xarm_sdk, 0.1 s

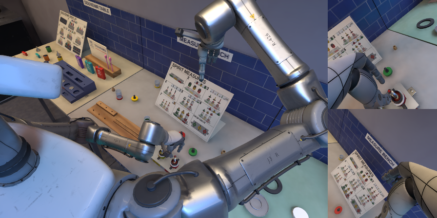R 600 -207 499, 0 0 -100, 100 0 0, 104, tips 9 -10 133, 25 112 135, 7 113 135, -11 113 131. L 452 -169 132, -5 -5 -100, -87 50 2, 15, tips 15 -29 135, 16 -72 135, 7 -47 80, -11 -44 71. Base. Camera -2 -281 892, 65 24 -72, 36 -93 1
right.set_servo_cartesian([600.2, -207.3, 499.5, -179.9, -0.1, 90.0])
right.set_gripper_position(850)
right.move_thumb(8.8, -9.9, 133.1)
right.move_index(24.9, 112.3, 134.9)
right.move_middle(6.5, 112.7, 135.3)
right.move_ring(-11.4, 113.1, 131.3)
left.set_servo_cartesian([451.5, -168.7, 131.7, 178.9, -3.7, -119.9])
left.set_gripper_position(123)
left.move_thumb(14.9, -28.5, 134.7)
left.move_index(16.5, -72.4, 135.0)
left.move_middle(7.0, -47.1, 80.0)
left.move_ring(-10.9, -43.8, 71.2)
base.move(0.0, 0.0, 0.0)

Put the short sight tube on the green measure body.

right.set_servo_cartesian([600.3, -207.3, 499.6, -179.9, 0.0, 90.0])
left.set_servo_cartesian([451.5, -169.2, 139.8, 178.8, -3.5, -119.9])
left.set_gripper_position(124)
left.move_thumb(15.0, -28.4, 134.7)
left.move_index(16.3, -72.6, 135.0)
left.move_middle(6.9, -47.0, 80.0)
left.move_ring(-10.9, -43.8, 71.3)
base.move(0.2, 0.1, 0.0)
